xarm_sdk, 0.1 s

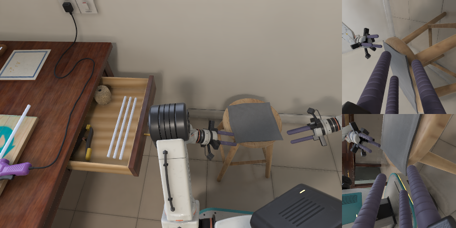R 558 -213 478, -15 89 -42, 89 -6 -45, 44. L 508 62 481, 15 -89 -42, -7 42 -91, 44. Camera -5 210 1460, 55 13 -83, 12 -99 -8
right.set_servo_cartesian([558.3, -212.8, 478.1, -133.0, -52.1, 46.1])
right.set_gripper_position(320)
left.set_servo_cartesian([507.8, 62.1, 481.3, -115.0, -0.1, -170.1])
left.set_gripper_position(319)

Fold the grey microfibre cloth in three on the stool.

right.set_servo_cartesian([558.1, -209.7, 472.7, -133.1, -51.8, 46.2])
left.set_servo_cartesian([508.7, 59.5, 477.8, -115.0, 0.1, -170.1])
